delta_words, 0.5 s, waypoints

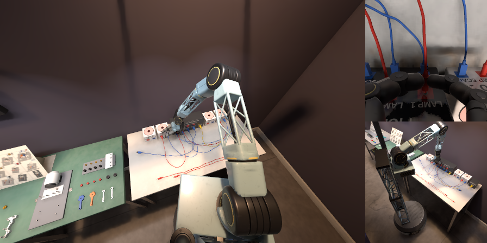R -55 1008 640, -11 99 9, -95 -8 -30, 3, tips 0 -15 156, 30 126 156, 0 11 159, -30 126 155. Base. Head 6 53. Camera 1994, 0 80 61, 100 0 0

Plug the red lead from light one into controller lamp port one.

R left 3 away 7 tipaway 0 close 3t500516491i500500500m500475482r500500500 B500500500
